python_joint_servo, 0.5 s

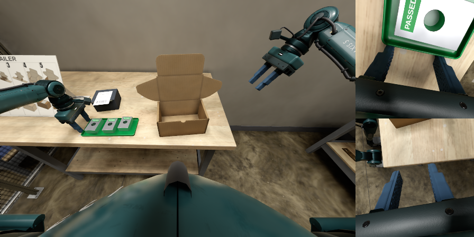R joints 85 51 -64 68 -71 104 -71, 524 -306 225, -6 50 -87, 100 9 -3, 40. L joints 89 64 -107 75 95 -73 100, 490 465 16, 0 -2 -100, -100 -1 0, 60. Torso joints 342. Base. Head 0 47. Camera 109 0 469, 68 0 -73, 0 -100 0
right.servo_j([1.489, 0.897, -1.116, 1.191, -1.237, 1.807, -1.246])
right.gripper.move(0.040)
left.servo_j([1.557, 1.119, -1.860, 1.304, 1.666, -1.274, 1.753])
left.gripper.move(0.060)
torso.move(0.342)
base.move(0.000, 0.000, 0.000)
head.move(-0.001, 0.819)

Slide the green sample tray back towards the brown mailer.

right.servo_j([1.488, 0.898, -1.116, 1.193, -1.236, 1.806, -1.245])
left.servo_j([1.588, 1.082, -1.883, 1.385, 1.658, -1.274, 1.849])
head.move(0.000, 0.816)
